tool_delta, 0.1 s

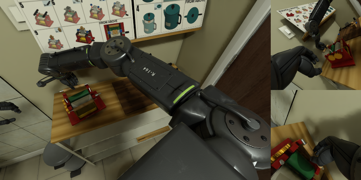R -335 472 419, 29 95 -6, -57 22 79, 10, tips 13 27 104, 17 50 105, 3 50 105, -10 45 102, -23 45 92. L -460 407 215, 16 89 42, -33 46 -83, 20, tips 12 -23 104, 18 -56 105, 3 -55 105, -10 -56 102, -23 -58 92. Base. Head -38 50. Camera 606, 0 76 65, 100 0 0

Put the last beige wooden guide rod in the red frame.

R500502504499500500490t501516494i499489496m501495499r500499500l500501499 L500500500500500500501t500500500i500500500m500500500r500499500l500499500 B500500500 E500500
